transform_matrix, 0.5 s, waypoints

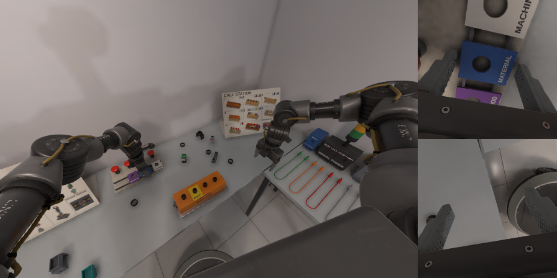R 451 -409 872, 0 0 -100, -97 -25 0, 89. L 645 187 778, 0 -1 -100, -95 -30 0, 74. Base. Camera 128 -24 1459, 67 -20 -71, -29 -96 0
right matrix: 0.254 -0.967 -0.005 0.451 -0.967 -0.254 -0.001 -0.409 0.000 0.005 -1.000 0.872; gripper: 0.089
left matrix: 0.299 -0.954 0.004 0.645 -0.954 -0.299 -0.010 0.187 0.011 -0.001 -1.000 0.778; gripper: 0.074
base: 0.000 0.000 0.000

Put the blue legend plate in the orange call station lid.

right matrix: 0.251 -0.968 0.000 0.452 -0.968 -0.251 0.004 -0.409 -0.003 -0.001 -1.000 0.871
left matrix: 0.299 -0.954 0.004 0.645 -0.954 -0.299 -0.010 0.186 0.011 -0.001 -1.000 0.788; gripper: 0.053
